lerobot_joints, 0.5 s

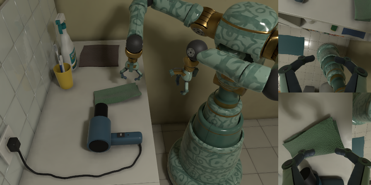R joints -31 110 21 118 89 -64 -85, 355 -311 66, 12 -5 -99, -57 82 -11, 32, tips 0 -21 84, 0 22 84. L joints 105 12 -90 109 -91 81 -29, 338 -82 135, 14 -17 -98, -61 -79 5, 32, tips 0 22 85, 0 -21 85. Torso joints 320. Camera 924 237 719, -55 -49 -68, -66 75 0
{"right_j1.pos": -30.8, "right_j2.pos": 110.2, "right_j3.pos": 21.3, "right_j4.pos": 118.2, "right_j5.pos": 89.5, "right_j6.pos": -63.6, "right_j7.pos": -85.1, "right_grip.pos": 39, "right_thumb_x.pos": 0.0, "right_thumb_y.pos": -21.5, "right_thumb_z.pos": 84.3, "right_index_x.pos": 0.0, "right_index_y.pos": 21.6, "right_index_z.pos": 84.3, "left_j1.pos": 104.5, "left_j2.pos": 12.3, "left_j3.pos": -89.9, "left_j4.pos": 109.4, "left_j5.pos": -91.1, "left_j6.pos": 80.6, "left_j7.pos": -29.4, "left_grip.pos": 39, "left_thumb_x.pos": 0.0, "left_thumb_y.pos": 21.8, "left_thumb_z.pos": 84.9, "left_index_x.pos": 0.0, "left_index_y.pos": -21.4, "left_index_z.pos": 84.8, "t1.pos": 319.8}

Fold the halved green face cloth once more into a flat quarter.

{"right_j1.pos": -32.8, "right_j2.pos": 111.5, "right_j3.pos": 23.4, "right_j4.pos": 124.9, "right_j5.pos": 89.0, "right_j6.pos": -65.9, "right_j7.pos": -96.3, "right_grip.pos": 38, "right_thumb_x.pos": 0.0, "right_thumb_y.pos": -21.8, "right_thumb_z.pos": 84.4, "right_index_x.pos": 0.0, "right_index_y.pos": 22.0, "right_index_z.pos": 84.3, "left_j1.pos": 106.0, "left_j2.pos": 16.3, "left_j3.pos": -90.1, "left_j4.pos": 110.8, "left_j5.pos": -87.4, "left_j6.pos": 84.5, "left_j7.pos": -31.1, "left_grip.pos": 39, "left_thumb_x.pos": 0.0, "left_thumb_y.pos": 21.9, "left_thumb_z.pos": 84.7, "left_index_x.pos": 0.0, "left_index_y.pos": -21.2, "left_index_z.pos": 84.7, "t1.pos": 320.9}
